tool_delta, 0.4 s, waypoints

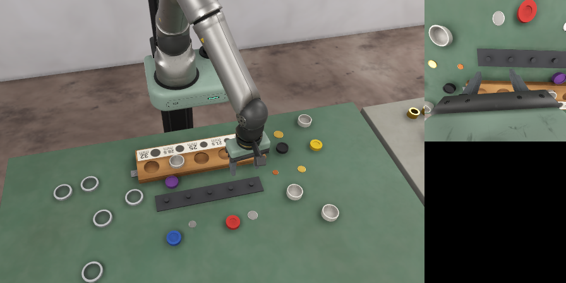R 98 844 603, 0 100 0, -94 0 -33, 62. Base. Camera 919, 0 77 64, 100 0 0

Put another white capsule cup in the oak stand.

R584378514501501491500
